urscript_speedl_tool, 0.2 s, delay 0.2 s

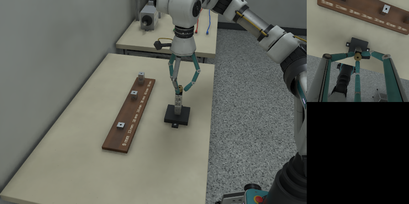R 97 533 767, 0 100 0, 44 0 90, 26, tips 0 -19 199, 17 10 200, -18 9 200. Base. Camera 667, 0 61 79, 100 0 0

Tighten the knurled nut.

speedl(in_tool([-0.005, 0.001, -0.001, 0.00, 0.00, -1.96]), a=5)
rq_move(216)
set_thumb([0.000, -0.007, 0.000])
set_index([0.000, 0.000, 0.000])
set_middle([0.001, 0.005, 0.000])
set_base([0.000, 0.000, 0.00])
